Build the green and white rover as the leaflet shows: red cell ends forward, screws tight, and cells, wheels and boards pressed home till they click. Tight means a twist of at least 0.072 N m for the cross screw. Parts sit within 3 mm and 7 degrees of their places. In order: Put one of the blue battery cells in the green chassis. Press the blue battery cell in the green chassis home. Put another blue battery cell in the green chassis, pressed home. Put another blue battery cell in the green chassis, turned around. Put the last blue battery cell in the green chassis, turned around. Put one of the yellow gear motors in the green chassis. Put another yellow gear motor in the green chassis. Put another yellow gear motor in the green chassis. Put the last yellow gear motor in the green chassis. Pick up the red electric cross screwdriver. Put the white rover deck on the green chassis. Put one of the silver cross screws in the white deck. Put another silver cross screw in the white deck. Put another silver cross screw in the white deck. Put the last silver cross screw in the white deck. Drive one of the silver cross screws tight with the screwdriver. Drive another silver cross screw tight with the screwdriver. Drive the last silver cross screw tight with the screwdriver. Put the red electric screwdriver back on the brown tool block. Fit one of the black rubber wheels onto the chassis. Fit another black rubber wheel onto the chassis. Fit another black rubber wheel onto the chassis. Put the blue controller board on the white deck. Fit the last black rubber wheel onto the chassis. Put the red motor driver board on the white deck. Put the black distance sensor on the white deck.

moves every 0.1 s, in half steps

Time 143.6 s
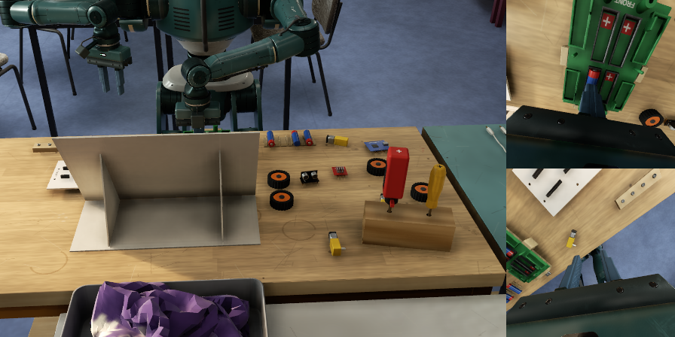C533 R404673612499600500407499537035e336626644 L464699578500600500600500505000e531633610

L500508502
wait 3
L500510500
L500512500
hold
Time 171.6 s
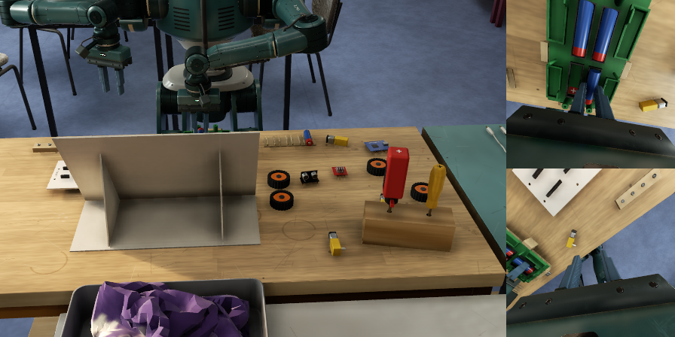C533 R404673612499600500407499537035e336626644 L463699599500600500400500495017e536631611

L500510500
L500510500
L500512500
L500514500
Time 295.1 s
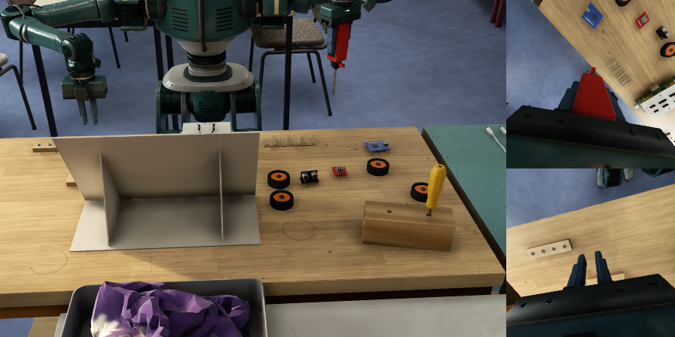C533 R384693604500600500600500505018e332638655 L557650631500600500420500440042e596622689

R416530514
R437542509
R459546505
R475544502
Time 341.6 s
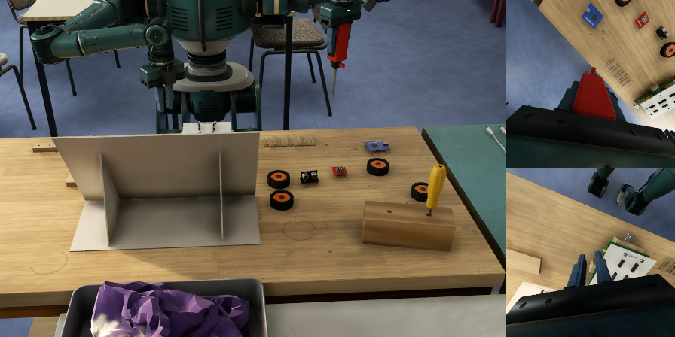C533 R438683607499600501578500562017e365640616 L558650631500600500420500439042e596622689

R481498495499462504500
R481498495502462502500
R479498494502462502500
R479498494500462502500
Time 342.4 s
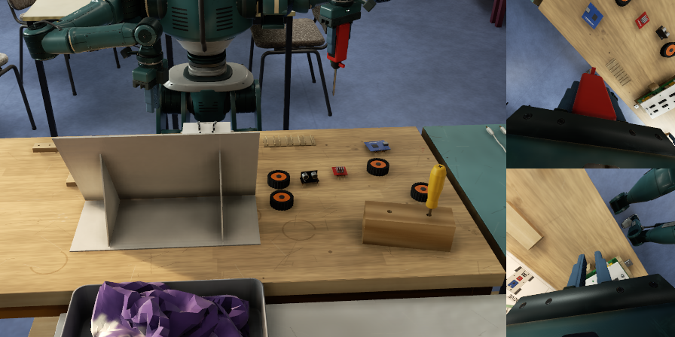C533 R430682604496600500533501594017e360639619 L557650631500600500420500440042e596622689

R481496495500462502500
R479496494502462502500
R481498493502462502500
R479498492500462502500
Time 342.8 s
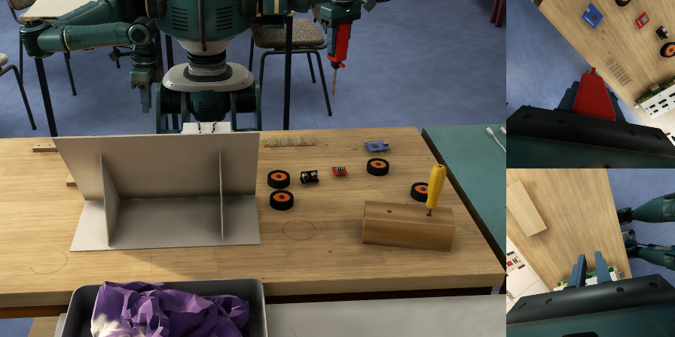C533 R426682603494600499506501600017e357638621 L557650631500600500420500440042e596622689

R481498495500462502500 L498498500
R485500495500470502500 L492498499500502500500
R489500496500478502500 L488498500e503532472
R490500498502482502500 L486498500e499502492
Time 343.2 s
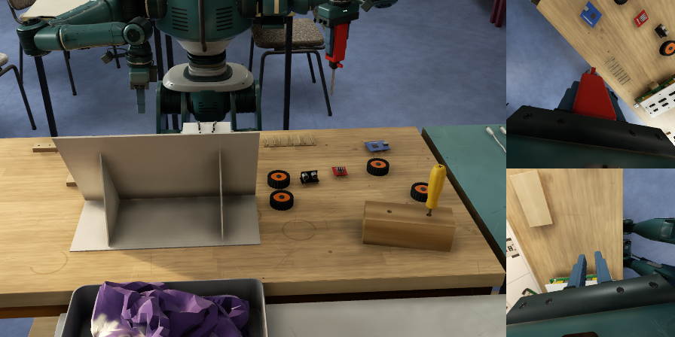C533 R423682602493600498485501599017e355637623 L556650631500600500420500440042e596625686

R490498498502480502500 L482498499500504500500e494450513
R487498496500474502500 L465496494500508500500e482398519
R483498493500468502500 L448496487500514500500
R485498493500476500500 L456494486
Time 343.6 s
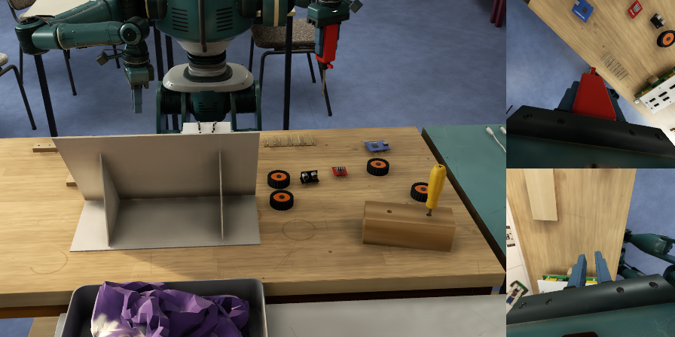C533 R420681601493600497466501594017e353637624 L548650629500600501416501446042e593608688

L479498492
hold
hold
R494498499500484502500 L473498493500508500500
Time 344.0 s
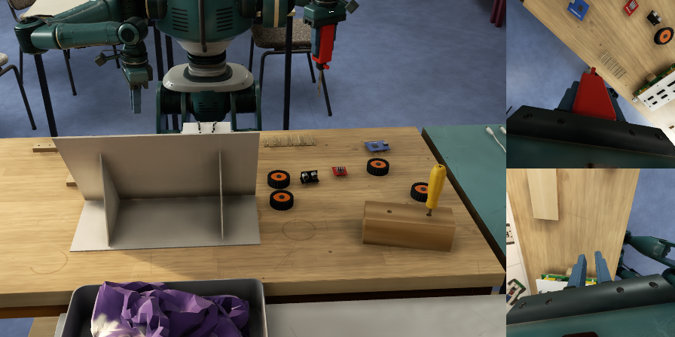C533 R420681601493600497463500593017e352637625 L546650628499600500416500446042e592604687

R487496496500468502506 L444498486500514500500
R485498493495462503500 L430500484500516500500
R489498494491464503507 L432498484500514500500
R495498495491464503500e488490510 L434498484500514500500
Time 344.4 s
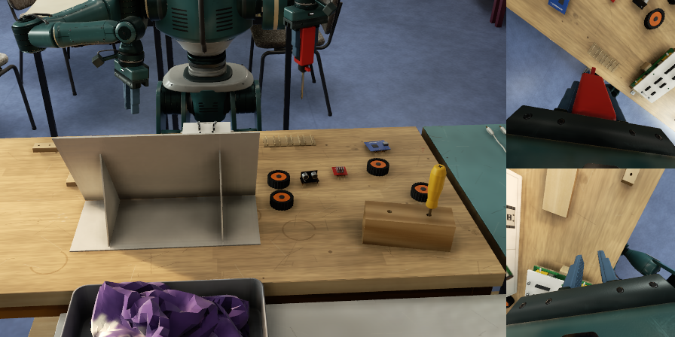C533 R417681600492599491440503580027e351637626 L533650625501600501410501456042e584589680

R495498495491462503505 L434496482498514502500
R493498495491462503500 L432496482498516502500
R495498495491462503505 L432496482500516502500
R495498495491462503500 L432496482500516500500e457470446
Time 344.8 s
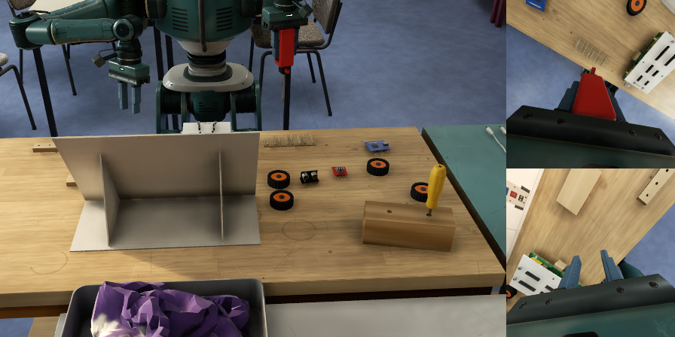C533 R416680598494598483420506560037e348635629 L519650621500600500406500466042e575579670

R495500495491462503505 L432498482500514500500e466488439
R495498495492464501500 L432498484500514502500e473502434
R493498495491464503505 L432498484500514502500e473508432
R495498495489462502500 L432498484500516502500e469512432
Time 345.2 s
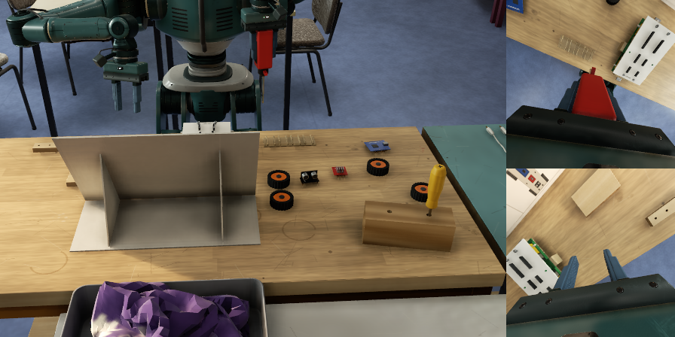C533 R415680597498597475407507536047e345635633 L504650618500600500403500476042e568577657

R497498495491462503505 L432496484500516500500e467514431
R497498495491464503500 L432496484500514500500e465518433
R497498495491464503505 L434496484500514502500e462518436
R496498497494470501500 L445498488500512502500e475538435
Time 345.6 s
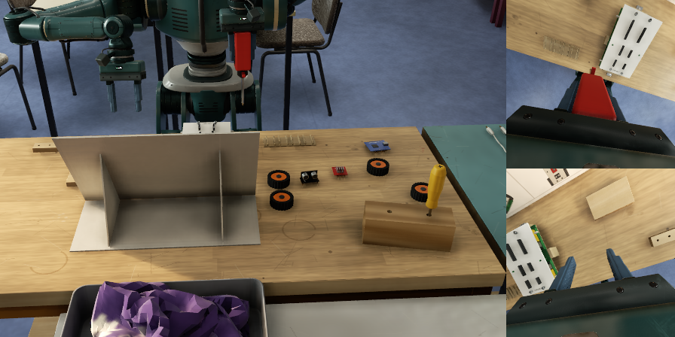C533 R414679596504595469401507509057e342635637 L491649614500600500401500487042e560581643

R498498498494474501500 L455500490500510500500e490580417
R498500498494478501500 L471502493500506500500e500620409
R498500498496484501500 L487500494500502502500e502608433
L496498497e503556472
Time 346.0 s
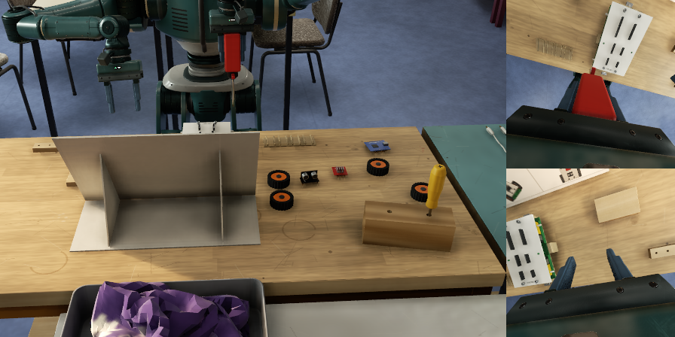C533 R414679596508594467400506495057e339635640 L486650613500600500400500490042e559600626

R500500502500498500500
hold
hold
L500498500
L504498499
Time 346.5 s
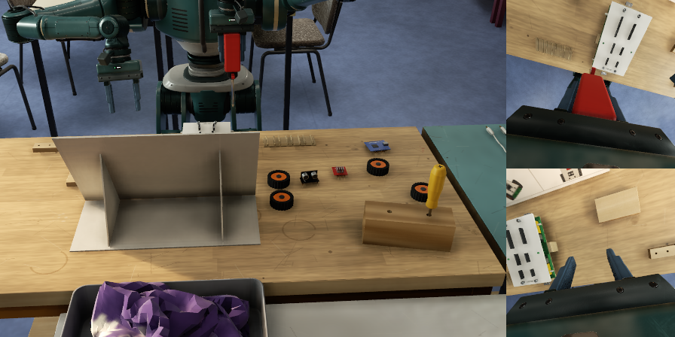C533 R414679596508594467400506495057e339635640 L485650613500600500400500491042e559602626

L509496497500498500500
L515494495500496500500e512492512
L522494492500494500500e517486517
L528492489500494500500e522484522
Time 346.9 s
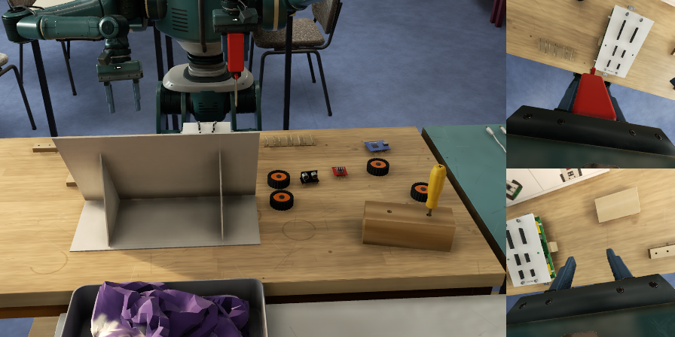C533 R414679596508594467400506495057e339635640 L488649612499600500401499488042e561601628

L535490488500494500500e524484527
R500500500 L541488487498492500500e527484533
L545486488498488500500e528482537
L551482487500488500500e529480542
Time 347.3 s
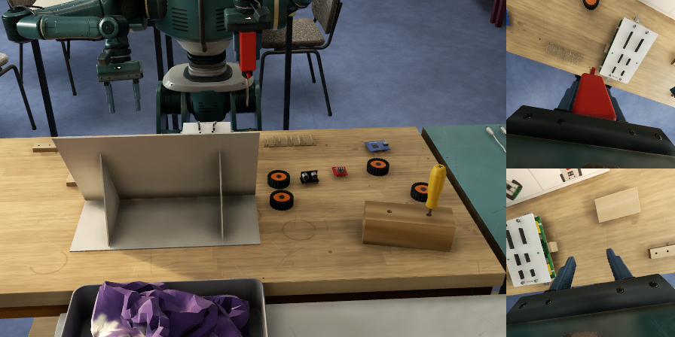C533 R414679596508594467400507495057e339635640 L497647609499600499402499482042e567598634

L555480487500488500500e529480544
L559478490500486498500e528482548
R500500500 L562476493500484498500e527482552
L566474495500484500500e529482554
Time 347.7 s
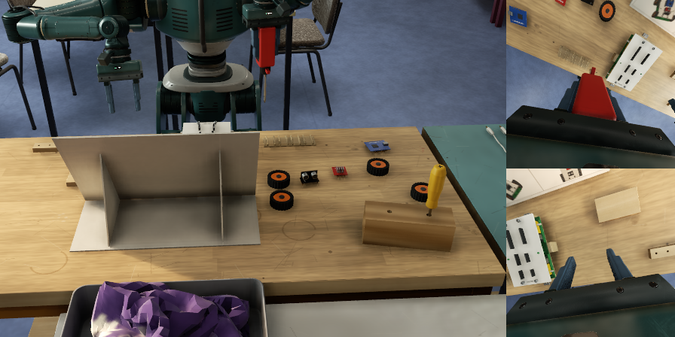C533 R414679596508594467400507495057e339635640 L509643607500600500404500472042e574594644

L565472497500482500500e527482556
L569472500500482500500e524486557
L570472504500482500500e524488559
L572472509500480498500e522490559
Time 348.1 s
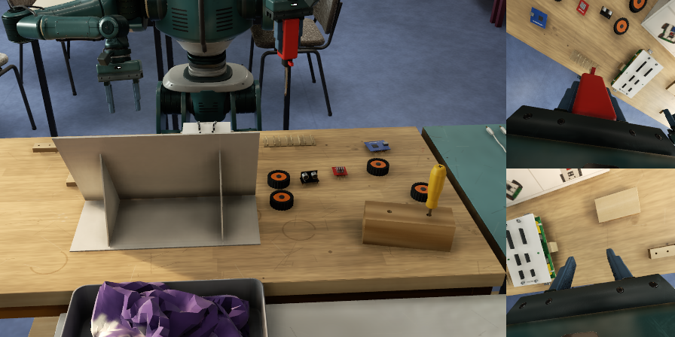C533 R414679596508594467400507495057e339635640 L523638607499600500408499460042e579591657

L573472513500480498500e520492558
L572474517500480498500e518496560
L571476521500480500500e517500562
L570480527500480500500e516504560
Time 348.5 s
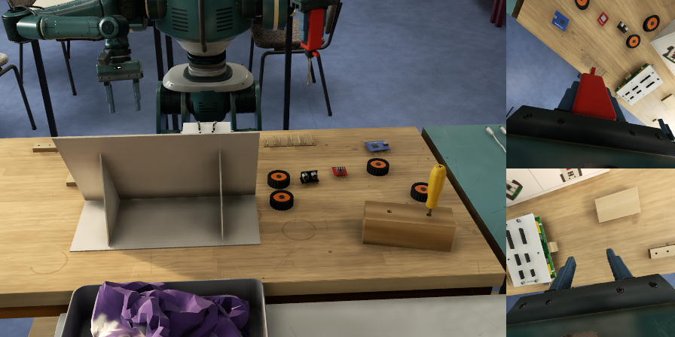C533 R414679596508594467400507495057e339635640 L539633611499600500415499447042e584591669

L568482528500480498500e516506558
L565486532500482498500e513508555
L563490534500482498500e513512555
L559494535500484498500e511516553
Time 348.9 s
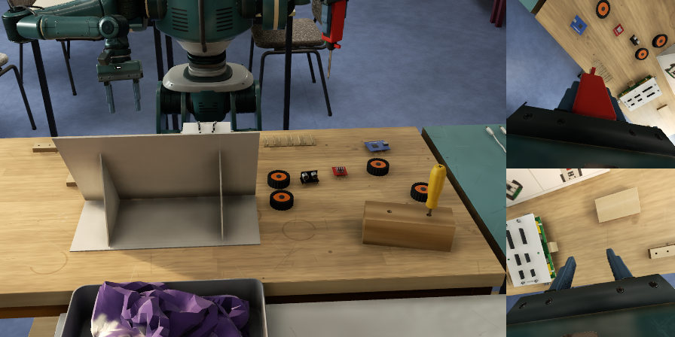C533 R414679596508594467400507495057e339635640 L553630617499600500423499436042e587594681

L557500536500484498500e511518551
L552506538500486498500e510522548
L546512537500488498500e508524546
L541518534500492498500e509526542
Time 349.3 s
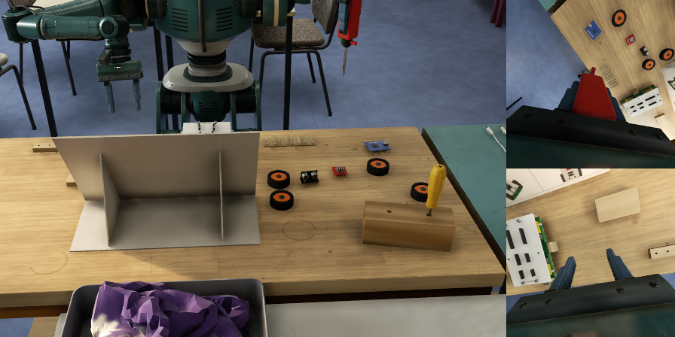C533 R414679596508594467400507495057e339635640 L564632625499600499430499428042e589599692

L535522533500494498500e508528538
L529528530e509532532
L520534526502500500500e510542524
L511536518502504500500e514550511
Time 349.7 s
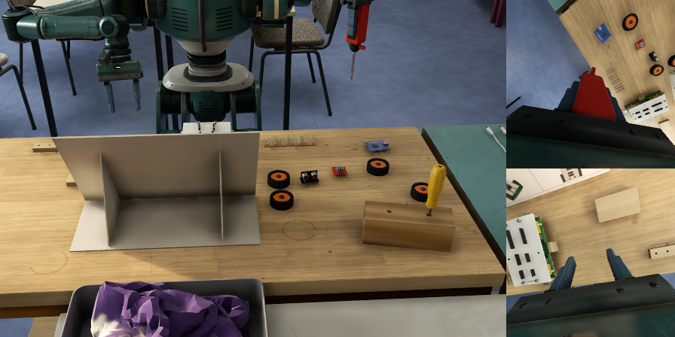C533 R414679596508594467400507495057e339635640 L570638631499600499432499427042e592607698

L502534511500508498500e517558497
L495530505500512498500e517558487
L490526500500512500500e514554480
L486524498500514500500e510548475
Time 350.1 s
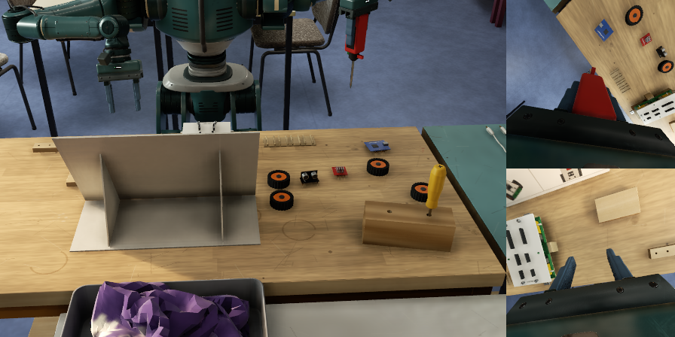C533 R414679596508594467400507495057e339635640 L569645632500600500427499432042e595618697

L485520495500514500500e508538475
L481518493500516500500e507532473
L479514490500516500500e505524472
L477512490500518500500e503522472
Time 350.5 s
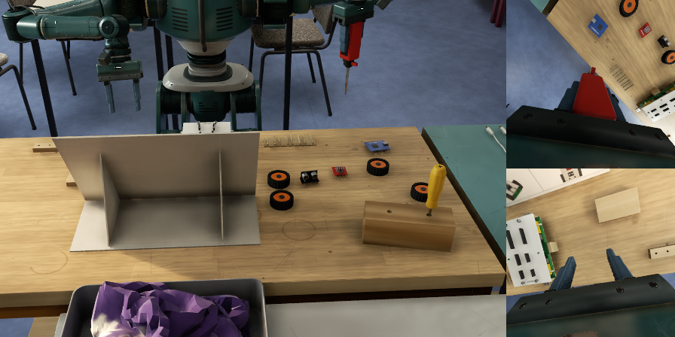C533 R414679596508594467400506495057e339635640 L566649630500600500420500440042e596625692

L477508490500518500500
L477506490500518500500
L478506488500518500500
L478504488500518500500
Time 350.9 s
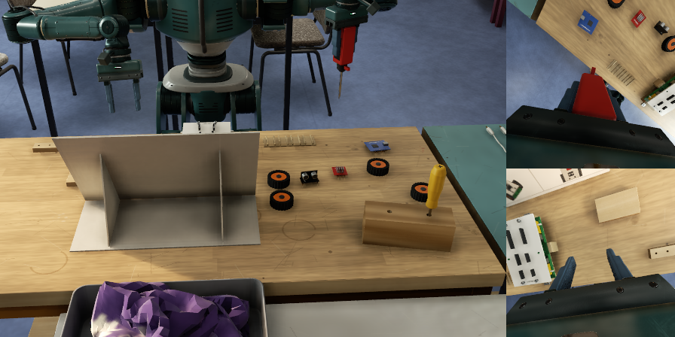C533 R414679596508594467400506495057e339635640 L561651628500600500412500452042e596628686

L479502490500516500500e500502478
L481500493500516500500e499496482
L481498493500516500500e500500480
L483498493500514500500e498506477
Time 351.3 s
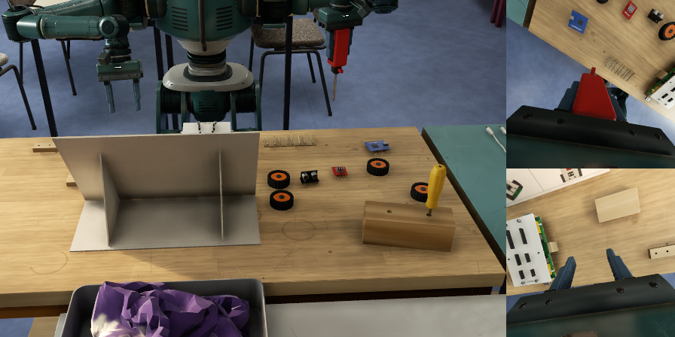C533 R414679596508594467400506495057e339634640 L557652626500600500407500462042e596628681

L485496493500512500500
L489494494500512500500
L489494494500512500500
L491494496500510500500
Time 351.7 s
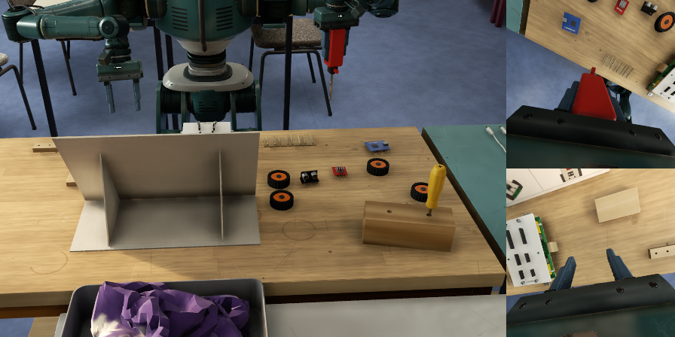C533 R414679596508594467400506495057e339634640 L554651625500600500404500471042e596630677

L492496497500508500500
L494496497500506500500
L494496497500506500500
L494494499
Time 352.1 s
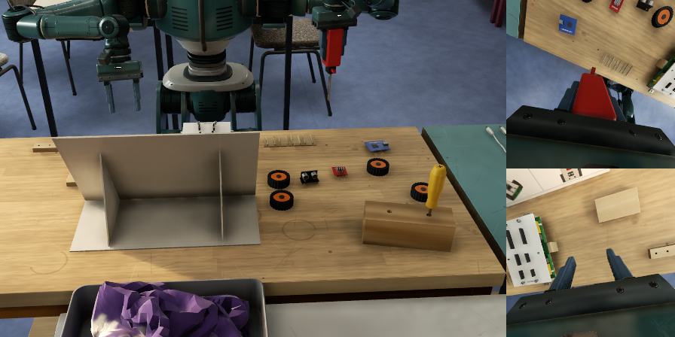C533 R414679596508594467400506495057e339634640 L553651624500600500403500476042e596630675

L496496499500504500500
hold
hold
hold
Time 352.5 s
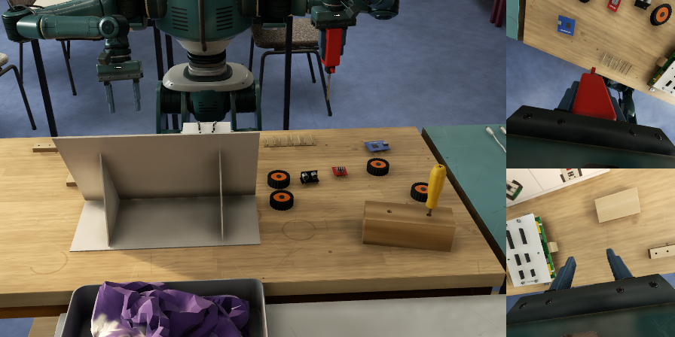C533 R414679596508594467400506495057e339634640 L552650624500600500403500478042e596630674

R500500500500498500504e498500500 L482498497e498494487
R498500500498494500500 L463500491500502500500e495496469
R498500498498492500500 L441504488500506500500
R498500500498490502500 L426508485500506500500
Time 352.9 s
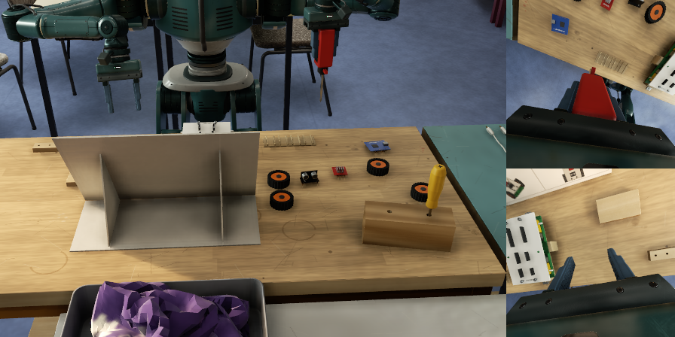C533 R414679596509594467401507492061e339634641 L545651622500600500402500480042e594629668

R498500498498488502500 L420508484500506502500e475498421
R498500498496488501500e497494506 L417506485500506502500e472486426
R498500500496488499500e494502509 L419504486500506502500e471474432
R500498502498488500503 L419506486500506500500e465468433
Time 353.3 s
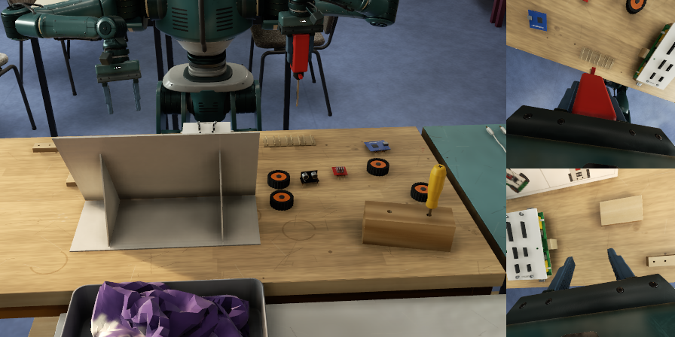C533 R414679595511593465402505483061e338634642 L528653619500600500401500484042e589628652

R500498500498488500500 L417506485500508500500e463464435
R500500498498488502500 L417508485500508500500e459468436
R498500500498488502500 L418504483500506502500e452466439
R498498500498488502503 L418502483500504502500e448468440
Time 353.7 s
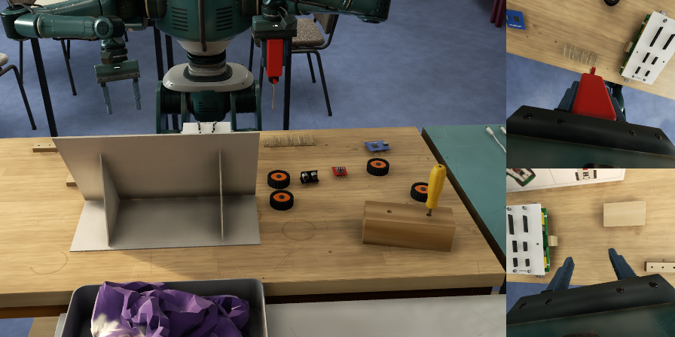C533 R414679595513593465403504474064e337634644 L511655616500600500401500489042e579620638

R498498498496488499500 L419498486500504502500e441474441
R500500498496488499500 L417500489500504502500
R500500500498488502500 L416498491498504500500
R500498500498488502504 L414496493498504500500
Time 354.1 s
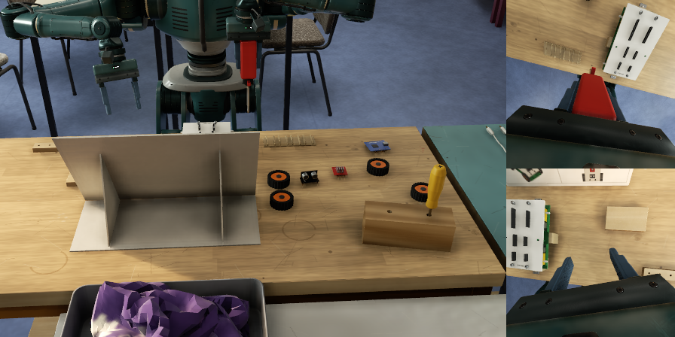C533 R414679595516592464406503466067e336634645 L494655613500600500400500492042e566616625

R498500500498488502500 L418494492500504500500
R498500500496488499500 L424494493
R498500498496488499500 L436494493500502502500
R498500498498488502503 L450496495
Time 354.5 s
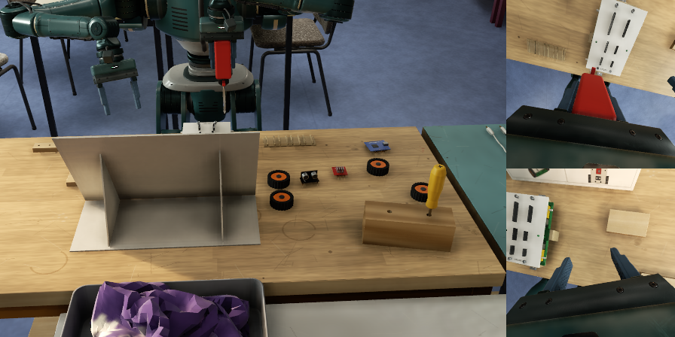C533 R413679595519591464410502457071e335634647 L478654612500600500400500494042e551614617

R500500500498488502500 L466506496500502502500
R498498500498488500500 L478516498500502500500
R498498500498490500500 L490518500
R498500500498492500500 L496514499
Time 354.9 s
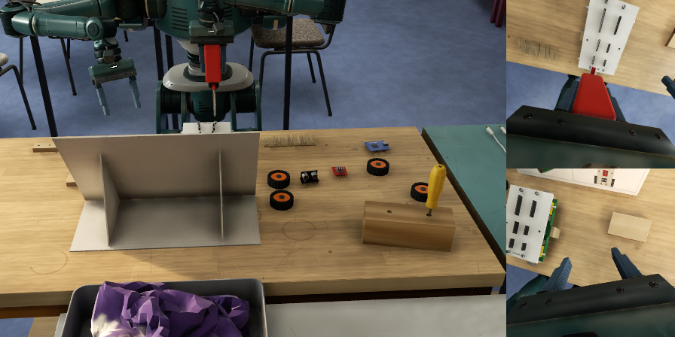C533 R413679594522591464413501450074e334634649 L473657611500600500400500495042e546614615

hold
hold
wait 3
L502500502
L503502505
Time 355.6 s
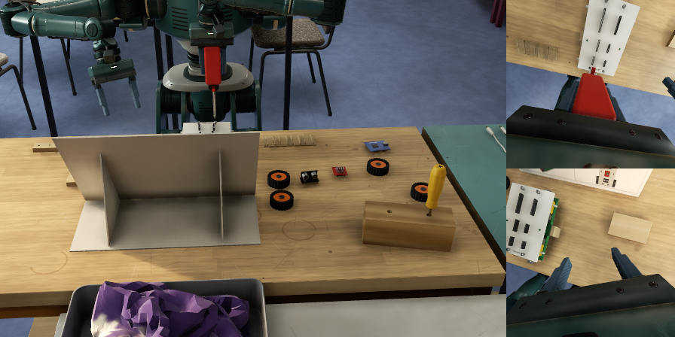C533 R413679595522591464414501448074e334634650 L473658611500600500400500495042e547615615

L504504503
L500504500
L500504500
L500504502
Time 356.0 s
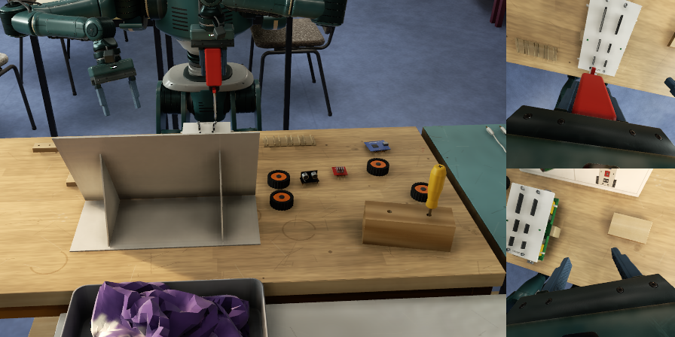C533 R413679594522591464414501448074e334634650 L473659611500600500400500495042e547616615

L500504502
L500504500
L500504498
L500502498
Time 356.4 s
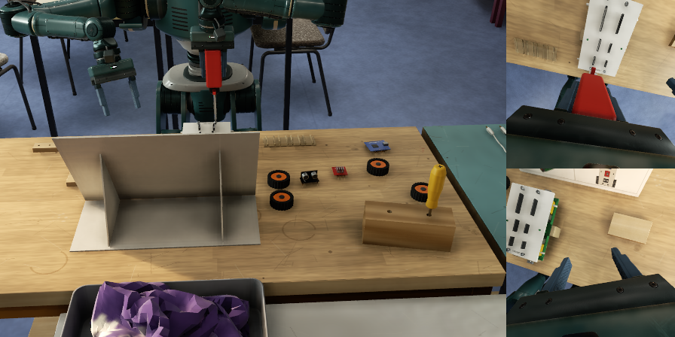C533 R413679595522591464414501448074e334634650 L473661611500600500400500495042e547616615

L500500500
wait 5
L500500500
L500502500
hold
L500504500
hold
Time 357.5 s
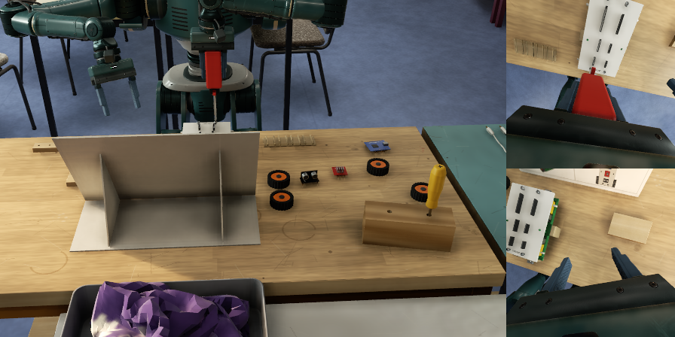C533 R413679595522591464414501448074e334634650 L473661611500600500400500495042e547617615

hold
hold
hold
hold
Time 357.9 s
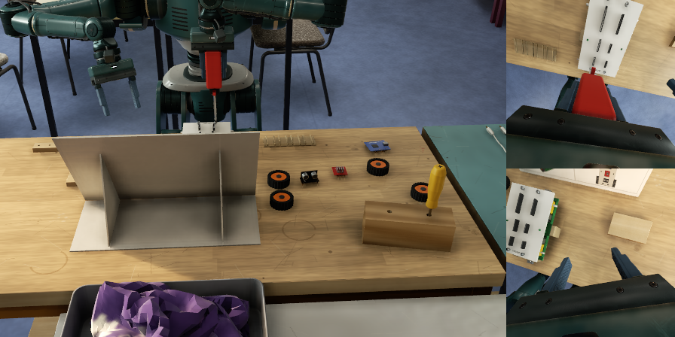C533 R413679595522591464414501448074e334634650 L473661611500600500400500495042e547617615

hold
hold
hold
hold
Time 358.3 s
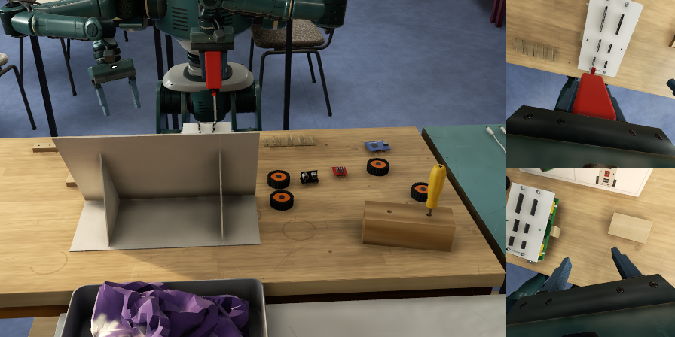C533 R413679595522591464414501448074e334634650 L473661611500600500400500495042e547617615

hold
hold
hold
hold
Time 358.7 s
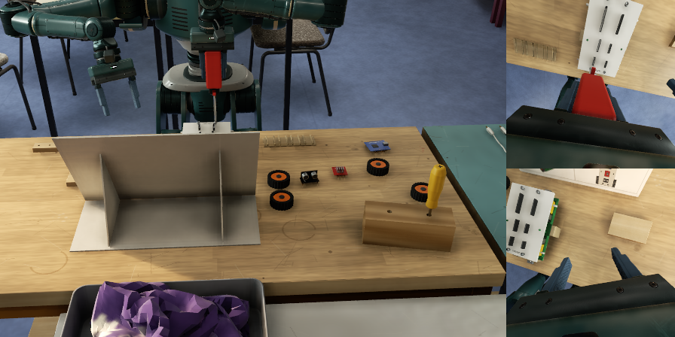C533 R413679595522591464414501448074e334634650 L473661611500600500400500495042e547617615

hold
hold
hold
hold
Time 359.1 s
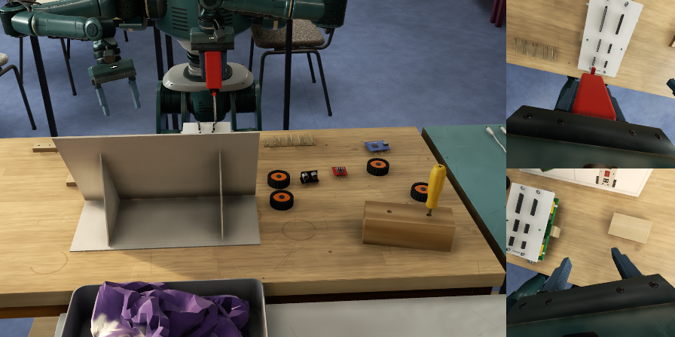C533 R413679595522591464414501448074e334634650 L473661611500600500400500495042e547617615

hold
hold
hold
hold
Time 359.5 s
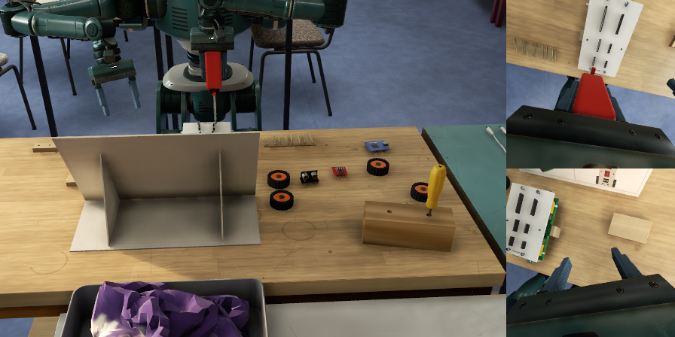C533 R413679595522591464414501448074e334634650 L473661611500600500400500495042e547617615

hold
hold
hold
hold
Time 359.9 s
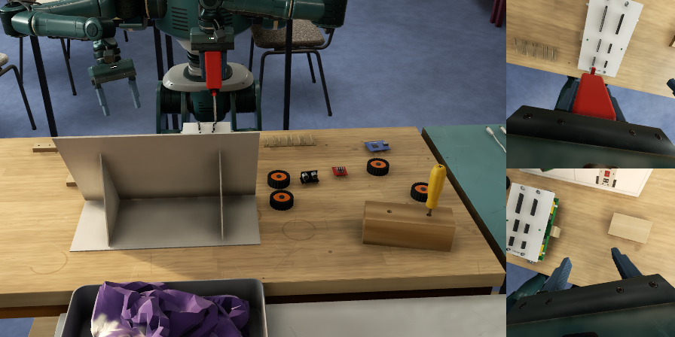C533 R413679595522591464414501448074e334634650 L473661611500600500400500495042e547617615

hold
hold
hold
hold
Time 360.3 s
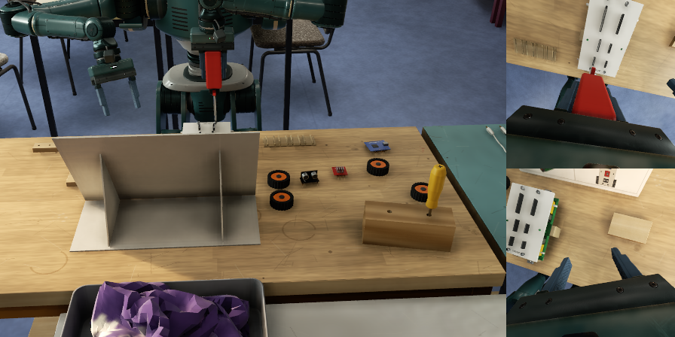C533 R413679595522591464414501448074e334634650 L473661611500600500400500495042e547617615

hold
hold
hold
hold
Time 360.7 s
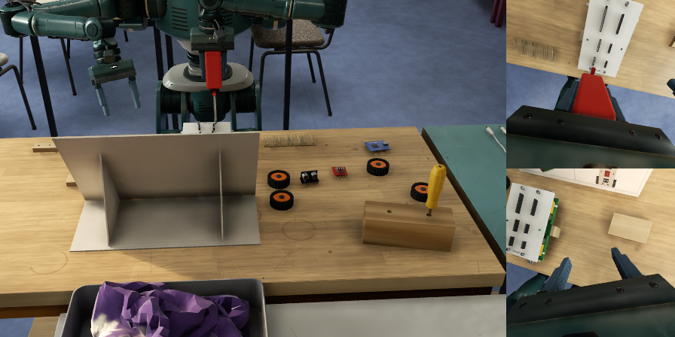C533 R413679595522591464414501448074e334634650 L473661611500600500400500495042e547617615

hold
hold
hold
hold
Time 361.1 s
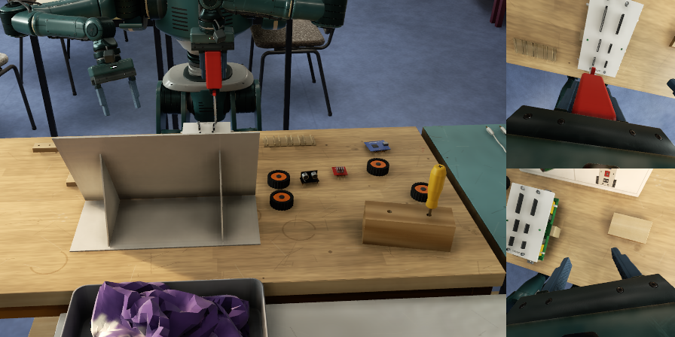C533 R413679595522591464414501448074e334634650 L473661611500600500400500495042e547617615

hold
hold
hold
hold
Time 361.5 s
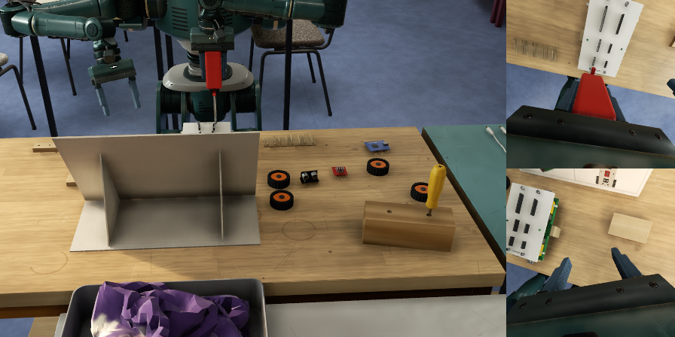C533 R413679595522591464414501448074e334634650 L473661611500600500400500495042e547617615

hold
hold
hold
hold
